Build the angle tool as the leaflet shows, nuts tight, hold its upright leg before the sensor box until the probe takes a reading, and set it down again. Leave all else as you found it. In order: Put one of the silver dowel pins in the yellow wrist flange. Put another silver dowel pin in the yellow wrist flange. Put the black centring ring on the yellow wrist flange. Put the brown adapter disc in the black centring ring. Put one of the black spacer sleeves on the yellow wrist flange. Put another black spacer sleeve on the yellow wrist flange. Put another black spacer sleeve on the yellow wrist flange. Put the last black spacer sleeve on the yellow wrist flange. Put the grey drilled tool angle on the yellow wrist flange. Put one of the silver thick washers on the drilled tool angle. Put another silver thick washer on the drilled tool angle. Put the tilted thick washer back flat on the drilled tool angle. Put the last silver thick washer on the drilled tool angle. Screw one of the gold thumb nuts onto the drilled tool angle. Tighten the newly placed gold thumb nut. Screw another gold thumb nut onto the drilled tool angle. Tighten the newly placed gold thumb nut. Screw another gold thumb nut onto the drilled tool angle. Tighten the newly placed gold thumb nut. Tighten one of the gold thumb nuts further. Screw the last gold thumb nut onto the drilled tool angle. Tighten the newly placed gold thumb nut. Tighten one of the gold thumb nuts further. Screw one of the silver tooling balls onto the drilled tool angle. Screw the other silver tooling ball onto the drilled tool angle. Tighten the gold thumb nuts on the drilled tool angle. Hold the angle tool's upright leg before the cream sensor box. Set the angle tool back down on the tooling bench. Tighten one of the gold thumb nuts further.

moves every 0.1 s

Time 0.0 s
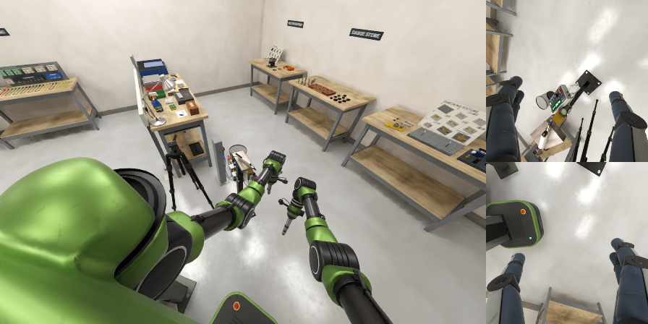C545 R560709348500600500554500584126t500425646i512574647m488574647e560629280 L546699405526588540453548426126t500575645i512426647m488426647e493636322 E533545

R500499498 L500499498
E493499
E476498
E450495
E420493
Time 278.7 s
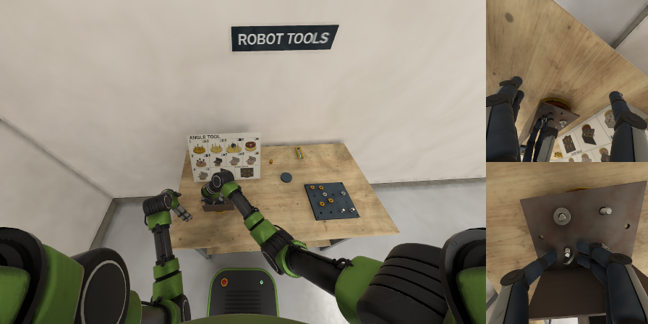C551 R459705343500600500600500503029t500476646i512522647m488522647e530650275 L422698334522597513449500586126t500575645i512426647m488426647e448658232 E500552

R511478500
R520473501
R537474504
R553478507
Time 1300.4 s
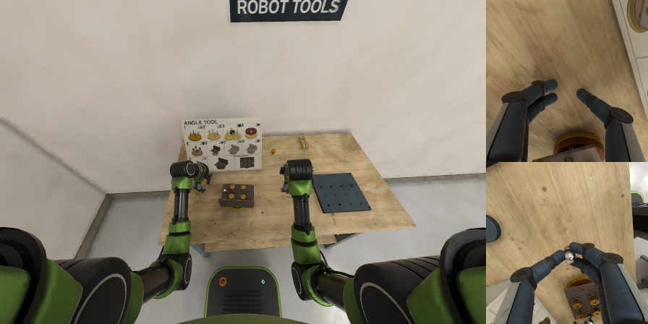C551 R548667345499600496480496402004t500489645i512512646m488509646e553658257 L448689359500600500553500585028t500523646i512478647m488478646e443657261 E500552

R438498501500478502500
R437498500500482502500
R436499500500488501500
R440500500500493501500
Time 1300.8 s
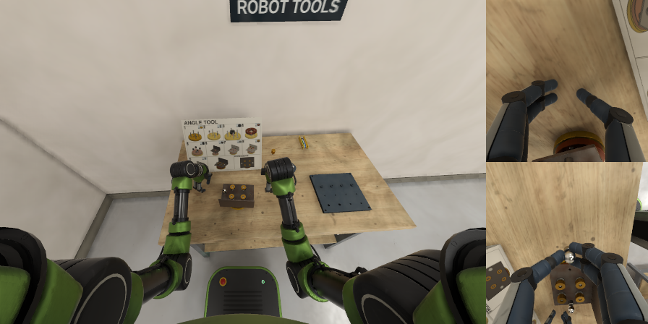C551 R526667345499600496502496400004t500489645i512512646m488509646e549657260 L448689359500600500553500585028t500523646i512478647m488478646e443657261 E500552

R446500501
R455503501
R464505501
R473507500
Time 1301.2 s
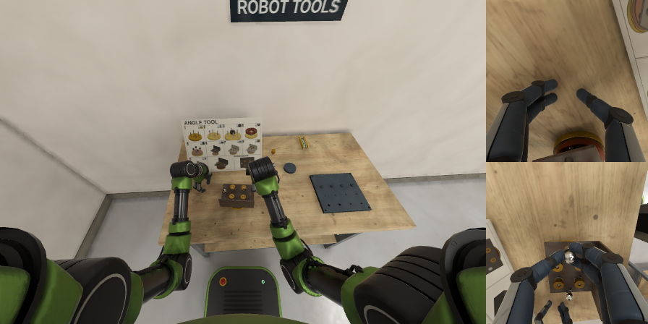C551 R512668346499600496504496400004t500489645i512512646m488509646e545656263 L448689359500600500553500585028t500523646i512478647m488478646e443657261 E500552

R480507499
hold
R494502499
hold
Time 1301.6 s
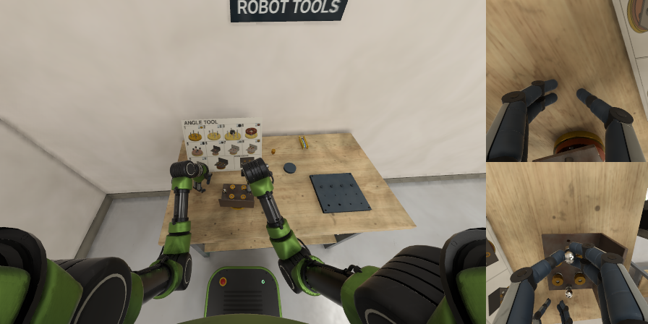C551 R508670346499600496504496400004t500489645i512512646m488509646e544656263 L448689359500600500553500585028t500523646i512478647m488478646e443657261 E500552

hold
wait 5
R501500498
hold
hold
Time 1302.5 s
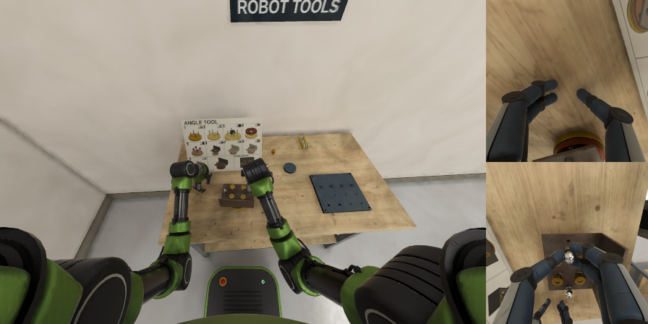C551 R508670345499600496504496400004t500489645i512512646m488509646e544656263 L448689359500600500553500585028t500523646i512478647m488478646e443657261 E500552

R501499499
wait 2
R501500499
R501502499
R501504499
R501506498
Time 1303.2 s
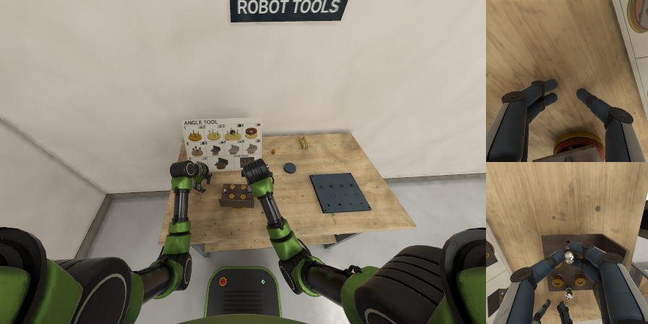C551 R508671345499600496504496400004t500489645i512512646m488509646e544656263 L448689359500600500553500585028t500523646i512478647m488478646e443657261 E500552

R501508498499500500500
R501509498
R501509498
R501508498
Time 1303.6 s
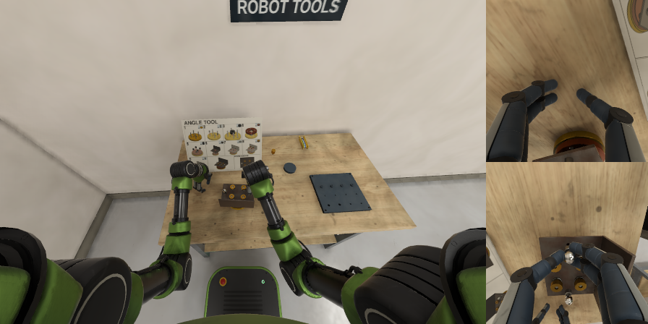C551 R508674345499600495504495400004t500489645i512512646m488509646e545656262 L448689359500600500553500585028t500523646i512478647m488478646e443657261 E500552

R501507498
R501505498
hold
hold
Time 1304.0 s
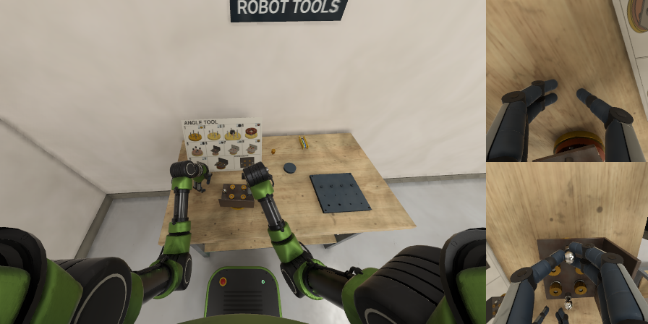C551 R508676345499600495504495400004t500489645i512512646m488509646e545657261 L448689359500600500553500585028t500523646i512478647m488478646e443657261 E500552

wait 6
R499499500
hold
hold
R501499499
hold
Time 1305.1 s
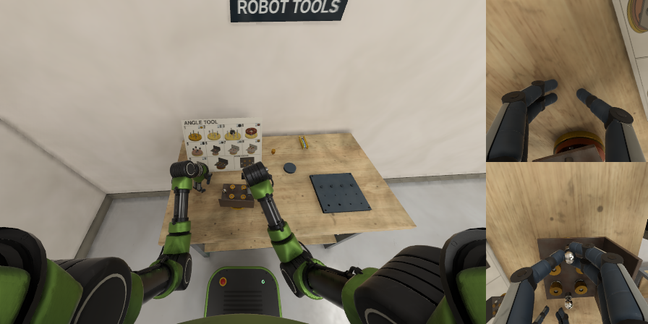C551 R508676345499600495504495400004t500489645i512512646m488509646e545657261 L448689359500600500553500585028t500523646i512478647m488478646e443657261 E500552

R501500498
R501501499
R500502499
R500502500
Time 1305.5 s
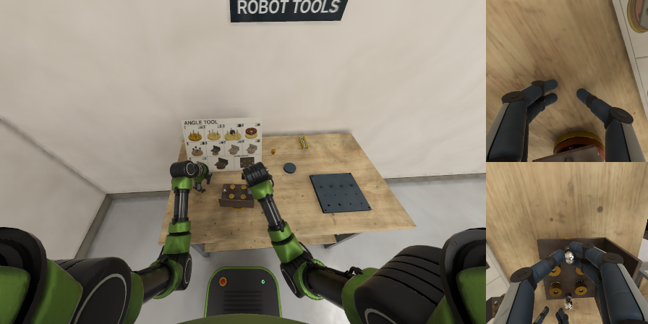C551 R508676345499600495504495400004t500489645i512512646m488509646e545657261 L448689359500600500553500585028t500523646i512478647m488478646e443657261 E500552

R500502499
R500502499
hold
R499501499
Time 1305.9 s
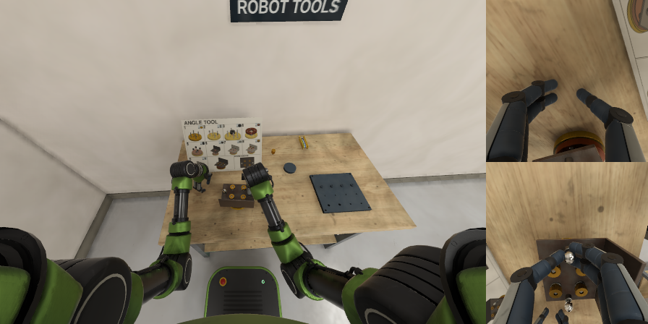C551 R508677345499600495504495400004t500489645i512512646m488509646e545657260 L448689359500600500553500585028t500523646i512478647m488478646e443657261 E500552

hold
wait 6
R501500499
hold
R501501500
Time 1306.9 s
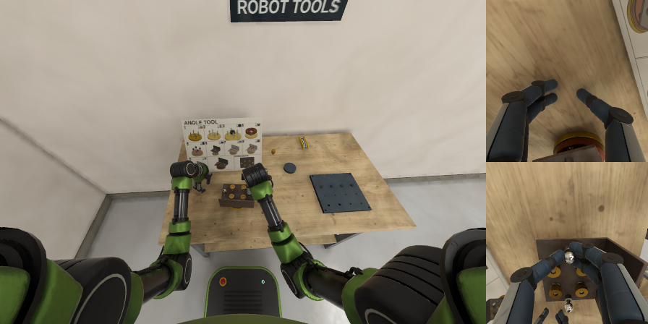C551 R508677345499600495504495400004t500489645i512512646m488509646e545657260 L448689359500600500553500585028t500523646i512478647m488478646e443657261 E500552

R501502500
R501502499i500498499m500498499
R501502499i500499500
hold
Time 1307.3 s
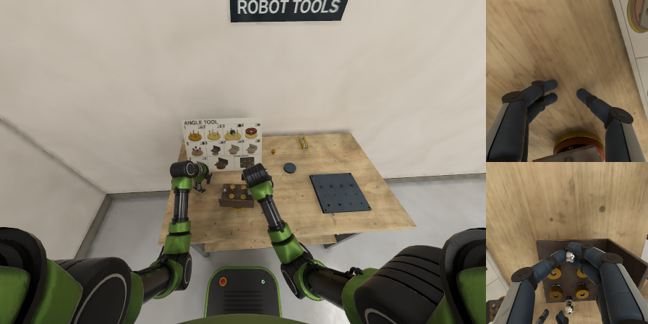C551 R508678345499600495504495400000t500491644i512510645m488508645e545657260 L448689359500600500553500585028t500523646i512478647m488478646e443657261 E500552

R501501499
R501501499
R501501499
R501502499
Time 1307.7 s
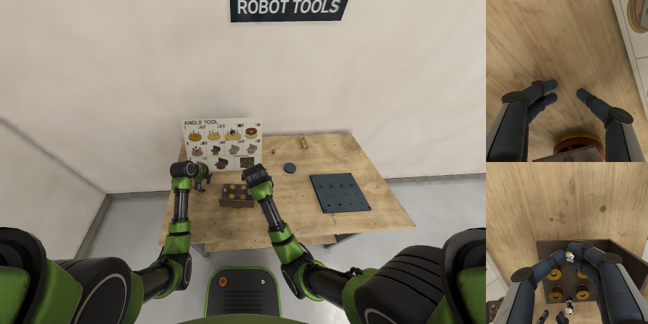C551 R508678345499600495504495400001t500491644i512510646m488507645e546657260 L448689359500600500553500585028t500523646i512478647m488478646e443657261 E500552

hold
R501502499
R501502499
hold
R501502499
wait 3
R501501499
R501500499
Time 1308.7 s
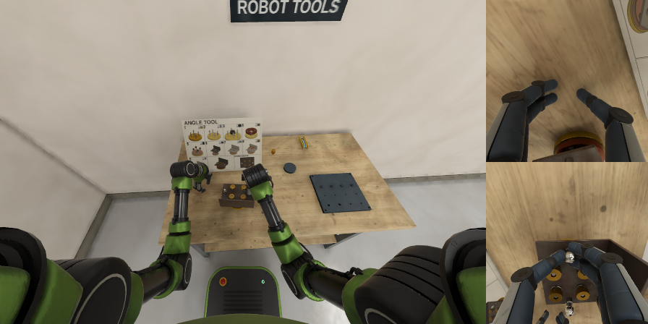C551 R508679345499600495504495400001t500491644i512510646m488507645e546657260 L448689359500600500553500585028t500523646i512478647m488478646e443657261 E500552

R501499499
R501498499
R502497499
R502496499
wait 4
Rm500499500
hold
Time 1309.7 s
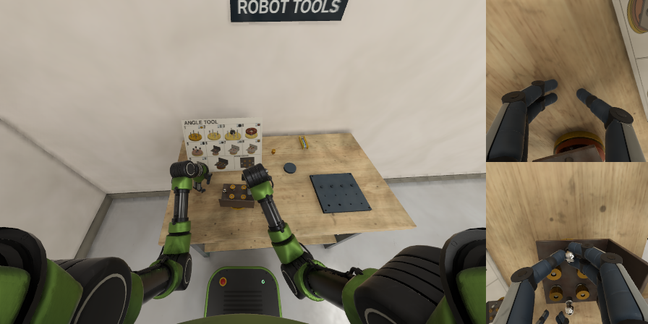C551 R508678345499600495504495400001t500490644i512511646m488507646e546657260 L448689359500600500553500585028t500523646i512478647m488478646e443657261 E500552

hold
R502498499t500501500i500499500
R502499499t500501500i500501500m500500499
Rt500499500i500502500m500502500
Rt500497500i500503500m500503500
Rt500496500i500504500m500505500
Rt500492500i500507500m500511500
Rm500513501
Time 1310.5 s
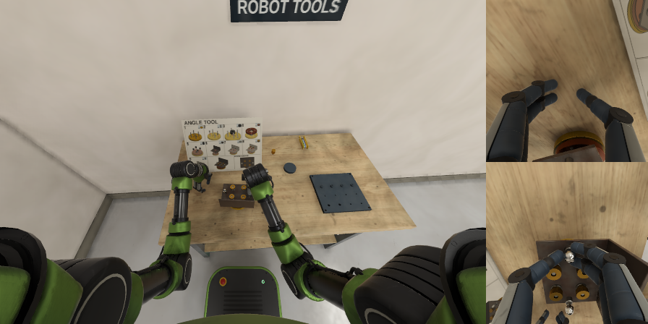C551 R508678345499600495504495400008t500487645i512514646m488509645e546657260 L448689359500600500553500585028t500523646i512478647m488478646e443657261 E500552

Rt500495500m500512501
Rt500497501m500505501
Rm500500501
hold
Rm500498500
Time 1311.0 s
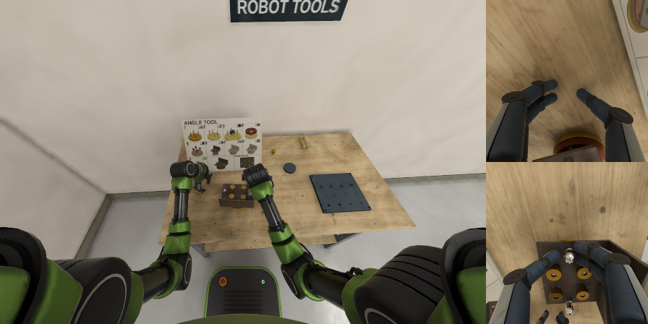C551 R508678345499600495504495400023t500480646i512519646m488520647e546657260 L448689359500600500553500585028t500523646i512478647m488478646e443657261 E500552

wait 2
R500497499
R500495498
R500492498
R500490498
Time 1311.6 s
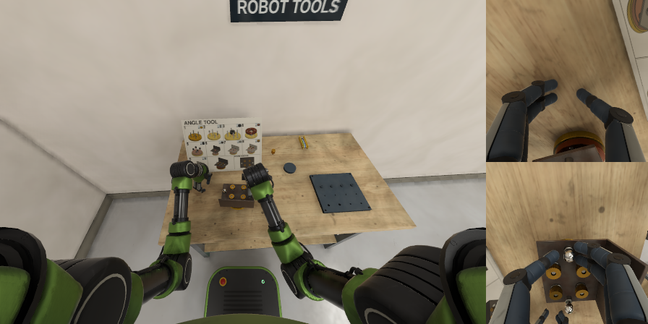C551 R508677345499600495504495400023t500480646i512519646m488520647e545657260 L448689359500600500553500585028t500523646i512478647m488478646e443657261 E500552

R500487498
R500484498
R500483499
R500483500
